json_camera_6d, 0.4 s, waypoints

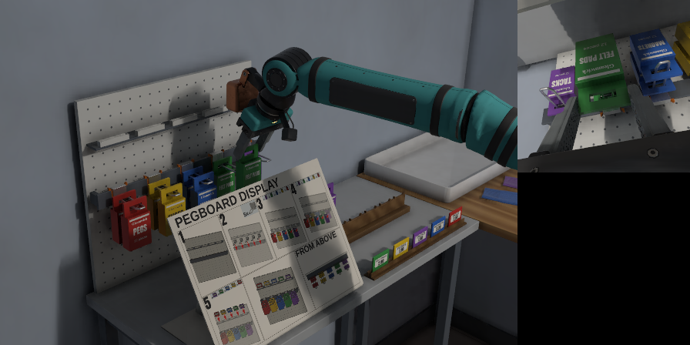R -20 -52 1522, -36 65 67, -71 27 -64, 53. Camera 1672, 0 -92 -40
{"arm": {"position": [-0.020, -0.052, 1.522], "rotation": [0.602, 0.708, -0.369, -0.715, 0.272, -0.644], "gripper": 0.053}}

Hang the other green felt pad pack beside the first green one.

{"arm": {"position": [-0.023, -0.024, 1.538], "rotation": [0.605, 0.708, -0.364, -0.715, 0.281, -0.640], "gripper": 0.046}}
